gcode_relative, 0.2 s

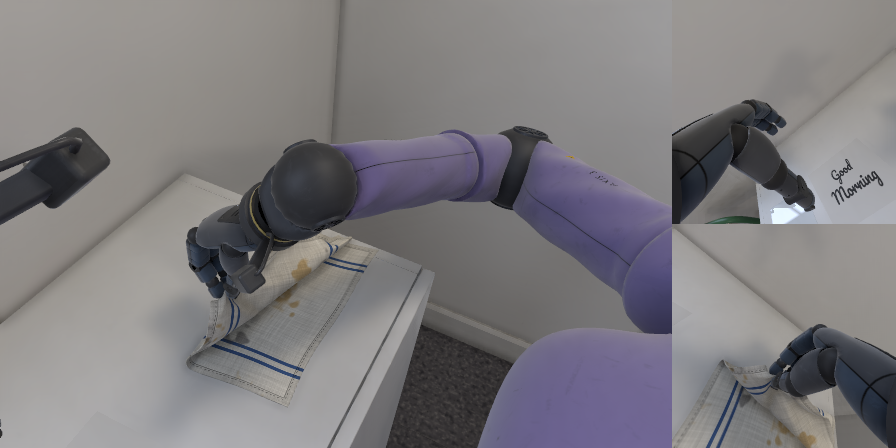R 547 -243 875, 1 0 -100, 99 -13 0, 0, tips 17 32 107, 26 43 107, 7 43 107. L 536 20 1077, 0 0 -100, -100 0 0, 83, tips 17 11 104, 26 -92 107, 7 -92 107. Camera 294 59 1324, 29 -68 -68, -89 -44 6

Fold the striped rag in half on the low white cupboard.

T1 G91 G1 X-7.8 Y2.6 Z0.7 A-0.5 B0.2 C-1.8 S0.0
